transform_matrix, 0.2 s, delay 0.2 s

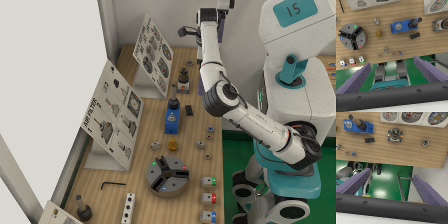R 307 -412 346, 1 1 -100, -3 -100 -1, 128. L 367 -63 339, 0 0 -100, 0 -100 0, 128. Base. Camera 364 896 1105, 10 -71 -70, -99 -13 -1
right matrix: 0.999 -0.032 0.008 0.307 -0.032 -0.999 0.012 -0.412 0.008 -0.012 -1.000 0.346; gripper: 0.128
left matrix: 1.000 0.001 -0.001 0.367 0.001 -1.000 -0.001 -0.063 -0.001 0.001 -1.000 0.339; gripper: 0.128
base: 0.000 0.000 0.000

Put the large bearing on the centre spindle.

right matrix: 0.976 -0.210 0.061 0.314 -0.214 -0.975 0.066 -0.451 0.046 -0.078 -0.996 0.335
left matrix: 1.000 0.001 -0.001 0.367 0.001 -1.000 0.000 -0.063 -0.001 0.000 -1.000 0.339
